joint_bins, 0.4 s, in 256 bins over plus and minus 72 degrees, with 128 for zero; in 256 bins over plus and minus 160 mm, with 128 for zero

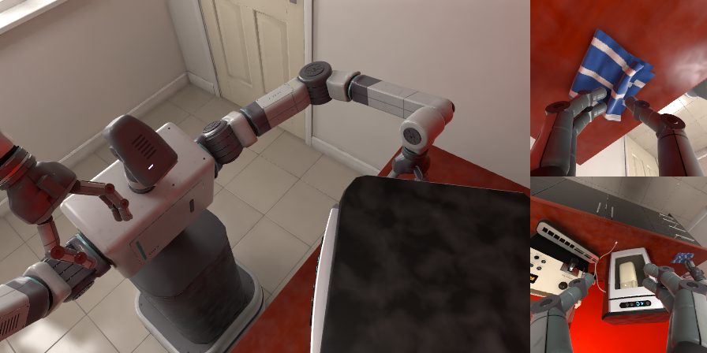R joints 168 46 -64 107 135 -115 -25, 339 -160 1362, 47 17 -87, -34 94 0, 69, tips 0 -44 146, 12 43 146, -12 43 147. L joints 138 74 -108 83 -84 102 -129, 578 495 971, 1 1 -100, -73 -69 -2, 25, tips 0 17 145, 12 -25 146, -12 -24 146. Torso joints 127. Camera 763 -191 1868, -46 42 -78, 75 65 -9

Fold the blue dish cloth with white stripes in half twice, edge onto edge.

127 128 128 129 128 128 128 141 128 128 128 128 128 128 128 128 128 124 129 125 129 128 121 115 50 128 128 128 128 128 128 128 128 128 129
